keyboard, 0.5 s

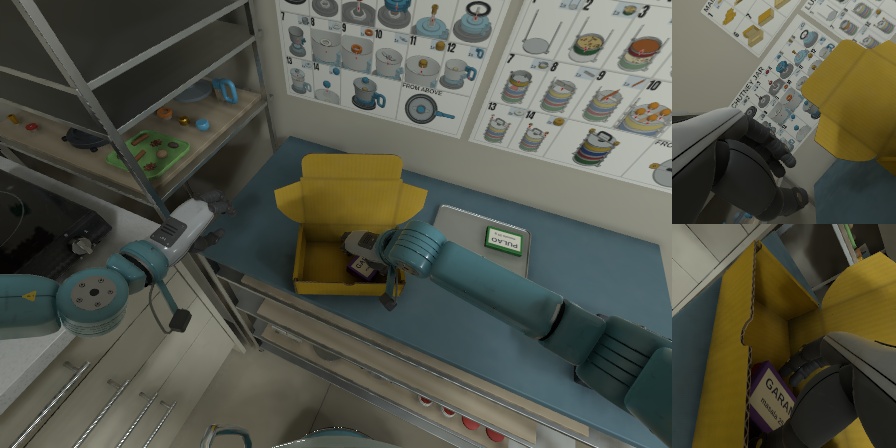R 66 593 361, 17 96 22, -78 0 63, 72, tips 15 3 125, 21 90 125, 4 90 125. L -198 438 345, 18 75 64, -40 65 -65, 24, tips 15 -27 124, 21 -67 126, 4 -66 125. Base. Head 0 52. Camera 620, 0 79 62, 100 0 0

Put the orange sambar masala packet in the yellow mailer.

R> d23 r71 s8 k7 q1 j5 L> x1
